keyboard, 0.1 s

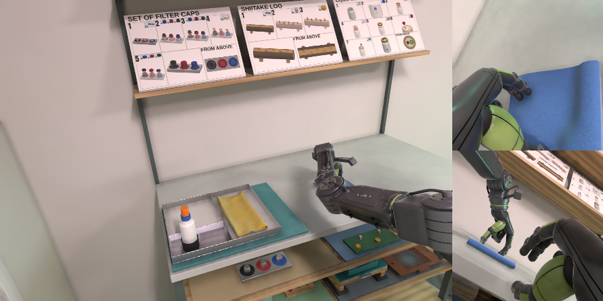R 544 661 827, -39 49 78, -19 -87 46, 35, tips 14 22 124, 24 72 125, 6 72 126, -10 40 66, -21 39 60. L 410 682 1079, 1 100 1, -60 1 -80, 73, tips 15 -3 125, 24 -90 126, 6 -91 125, -10 -40 66, -22 -40 59. Base. Camera 699, -4 41 91, 100 9 0

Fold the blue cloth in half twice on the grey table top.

R> x1 L> x2 thumb 0 -2 0 middle 0 2 0
